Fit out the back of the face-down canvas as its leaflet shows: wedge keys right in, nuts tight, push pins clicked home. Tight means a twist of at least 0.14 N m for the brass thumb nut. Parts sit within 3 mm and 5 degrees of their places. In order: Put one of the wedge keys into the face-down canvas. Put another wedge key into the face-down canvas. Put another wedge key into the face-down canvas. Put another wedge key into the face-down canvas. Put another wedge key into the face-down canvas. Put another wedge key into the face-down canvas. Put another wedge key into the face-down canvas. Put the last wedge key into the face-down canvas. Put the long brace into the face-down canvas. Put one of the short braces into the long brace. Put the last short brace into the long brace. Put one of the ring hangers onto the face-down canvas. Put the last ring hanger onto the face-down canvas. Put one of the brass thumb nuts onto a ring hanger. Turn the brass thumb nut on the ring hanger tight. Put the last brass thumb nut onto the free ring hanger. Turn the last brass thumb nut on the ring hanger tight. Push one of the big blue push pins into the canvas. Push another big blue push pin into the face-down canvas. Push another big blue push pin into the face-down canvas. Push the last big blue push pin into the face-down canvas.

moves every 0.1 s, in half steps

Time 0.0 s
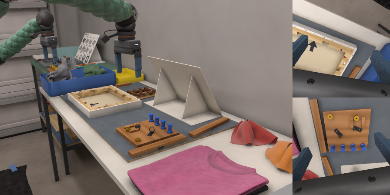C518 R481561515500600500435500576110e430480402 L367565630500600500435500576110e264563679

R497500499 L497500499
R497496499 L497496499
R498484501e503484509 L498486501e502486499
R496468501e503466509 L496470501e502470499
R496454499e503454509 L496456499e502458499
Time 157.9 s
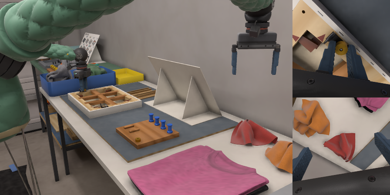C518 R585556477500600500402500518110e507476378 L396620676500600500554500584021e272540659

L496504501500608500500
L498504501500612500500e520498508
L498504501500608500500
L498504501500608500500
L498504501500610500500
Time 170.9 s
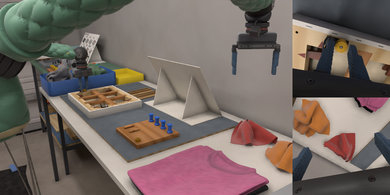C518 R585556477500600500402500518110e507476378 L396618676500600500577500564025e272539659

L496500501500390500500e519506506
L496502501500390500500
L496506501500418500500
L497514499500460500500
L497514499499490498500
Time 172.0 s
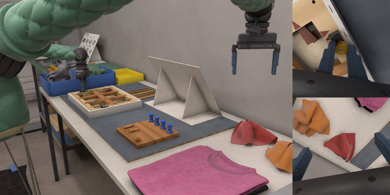C518 R585556477500600500402500518110e507476378 L396620676500600500520500598021e272540659

L498500501500586500500e520498508
L498500501500606500500
L498500501500612500491
L498500501500610500500
L498500501500610500500e520498508
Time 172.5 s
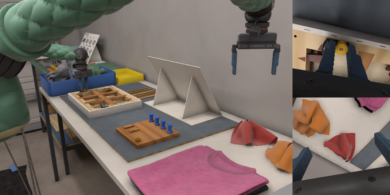C518 R585556477500600500402500518110e507476378 L396620676500600500591500542021e272539659

L498500501500608500500
L498500501499612498500
L498500501499608498500
L498500501502610499500e517498507
L498500501502612499500
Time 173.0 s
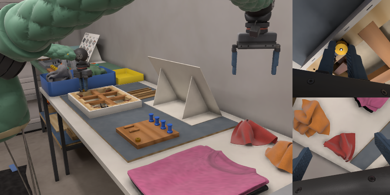C518 R585556477500600500402500518110e507476378 L396620676500600500584500446021e272538659

L498500501499608498500
L498500501500612500500
L498500501500612500500e520496508
L498500501499610498500
L498500501499610498500
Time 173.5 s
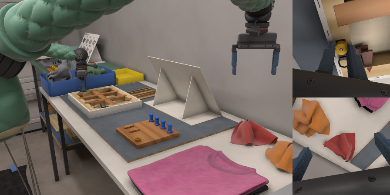C518 R585556477500600500402500518110e507476378 L396620676500600500498500400021e273537660

L498500501500610500500
L498500501500608500500
L498500501499608498500e517498507
L498500501499612498500
L498500501500612500500
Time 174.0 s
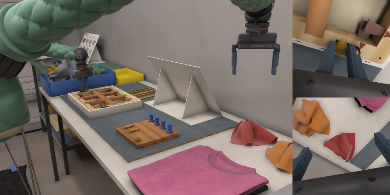C518 R585556477500600500402500518110e507476378 L396620676500600500414500448021e273536660

L498500501502610499500
L497500499502610499500e522498507
L496500499500608500500
L497502499500610500500
L497502499500610500500
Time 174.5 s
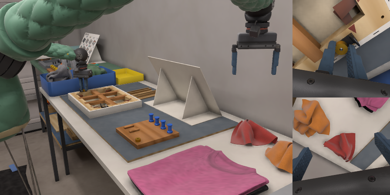C518 R585556477500600500402500518110e507476378 L396620676500600500407500536021e273536660

L497502499500612500500e520496508
L497502499500608500500
L497502499500588500515
L496502499500546500504
hold
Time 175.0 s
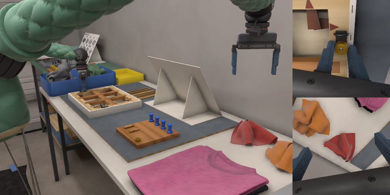C518 R585556477500600500402500518110e507476378 L396620676500600500472500596035e273535660

hold
L498502501
hold
L498498501500480500500
L498492501500438500500
L498488501500404500500
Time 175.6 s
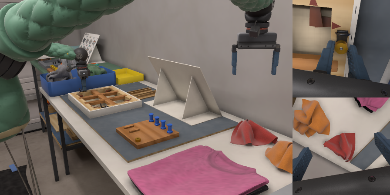C518 R585556477500600500402500518110e507476378 L396619676500600500454500589025e273535660

L498494501499390498500e519504506
L496498501499388498500
L496502501498390501500
L497502499498390501500e522506507
L497502499500390500500
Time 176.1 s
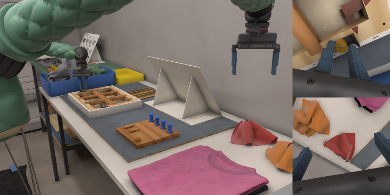C518 R585556477500600500402500519110e507476378 L396618676500600500400500508025e273535660

L498500501502392499500
L496502501500390500500
L498502501499390498500e519506506
L497502499500388500500
L497500499500390500500
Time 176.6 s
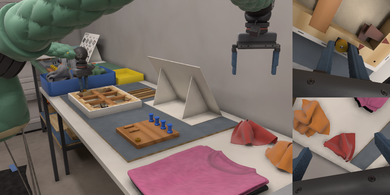C518 R585556477501600500402500518110e507476378 L396618676500600500441500419025e272536660

L497502499500392500500e522504507
L498502501500390500500
L498500501500390500500
L496504501500390500500
L496502501500390500500
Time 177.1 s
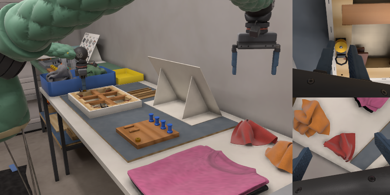C518 R585556477500600500402500518110e507476378 L396618676500600500537500407025e272537660

L496502499500390500500e519506506
L497502499500390500500
L498500501500392500500
L498502501500390500500e519508506
L498500501500388500500
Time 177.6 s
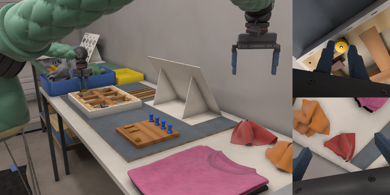C518 R585556477500600500402500518110e507476378 L396618676500600500598500482025e272538659

L497502499500388500500
L496502499500390500500e519506506
L496502501500388500500
L498502501500390500500
L497504499500392500500
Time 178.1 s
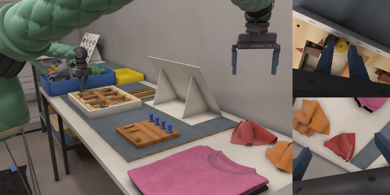C518 R585556477500600500402500518110e507476378 L396618676500600500566500575025e272539659

L498502501500394500500e517502507
L496506501500426500500
L496512501500468500500
L497512499
hold
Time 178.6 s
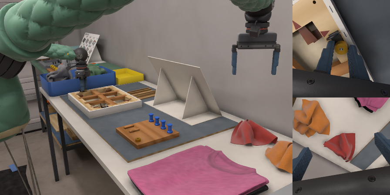C518 R585556477500600500402500518110e507476378 L396620676500600500519500598025e272539659

L498502501
hold
L496502501500500500488
hold
L498502501
hold
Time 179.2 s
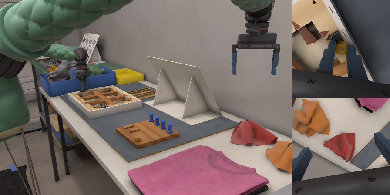C518 R585556477500600500402500518110e507476378 L396620676500600500520500598021e272539659

L498502501500504500500
L498502501500536500491
L498502501499580498500
L498502501499604498500
L498502501500610500500
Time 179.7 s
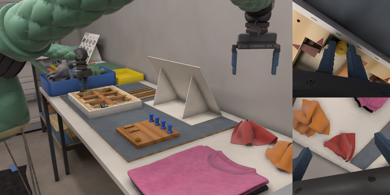C518 R585556477500600500402500518110e508476378 L396620676500600500570500571021e272539659

L498502501502610499500e522502507
L498502501500610500500
L497502499499612498500
L497502499499612498500e517498507
L497502499500612500500
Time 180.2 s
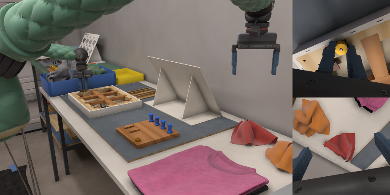C518 R585556477500600500402500519110e507476378 L396620676500600500597500477021e272538659

L497502499502610499500
L497502499499608498500
L497502499499610498500e522500507
L496502499500610500500
L496502499500610500500
